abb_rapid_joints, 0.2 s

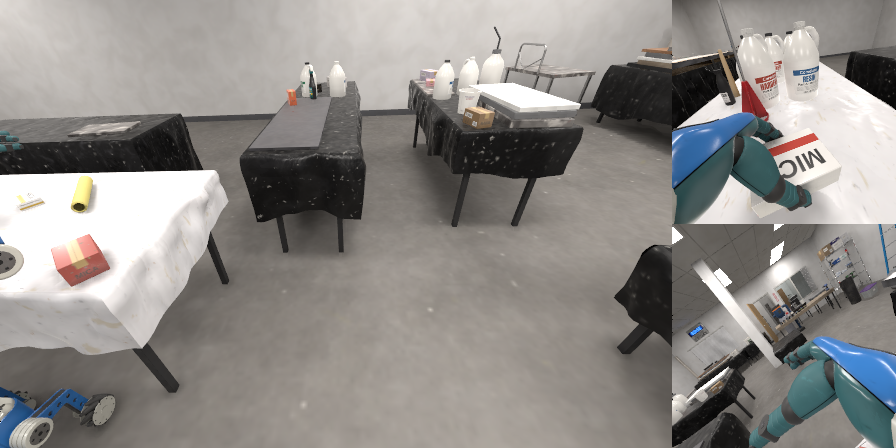R joints 36 22 16 144 -55 -111 85, 418 -466 1162, 81 -55 -21, -56 -83 0, 96, tips 15 -12 123, 21 106 124, 4 106 125. L joints 67 33 -56 59 25 -104 150, 743 296 855, 51 19 -84, 35 -94 0, 75, tips 15 -4 125, 21 -95 126, 4 -94 125. Torso joints 511. Base. Camera -212 -1299 1349, 81 7 -58, 5 -100 -4
T_ROB_R: MoveAbsJ [35.7,21.8,16.1,144.2,-55.4,-110.9,85.3], vmax, fine, tool0;
T_ROB_R: g_MoveTo 96.0;
T_ROB_R: Set_thumb [15.0,-12.0,123.1];
T_ROB_R: Set_index [21.2,105.6,124.3];
T_ROB_R: Set_middle [4.0,106.3,125.3];
T_ROB_L: MoveAbsJ [67.2,33.1,-55.9,58.6,24.6,-104.1,149.9], vmax, fine, tool0;
T_ROB_L: g_MoveTo 75.5;
T_ROB_L: Set_thumb [15.2,-3.8,125.3];
T_ROB_L: Set_index [21.1,-94.6,126.1];
T_ROB_L: Set_middle [4.0,-94.0,125.3];
Set_torso [511.2];
Set_base [0.0,0.0,0.0];

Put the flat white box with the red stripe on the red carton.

T_ROB_L: MoveAbsJ [68.9,34.2,-54.6,60.2,25.0,-106.7,148.1], vmax, fine, tool0;
T_ROB_L: g_MoveTo 60.9;
T_ROB_L: Set_thumb [15.4,-14.2,125.5];
T_ROB_L: Set_index [21.1,-91.2,126.6];
T_ROB_L: Set_middle [4.1,-88.5,125.3];
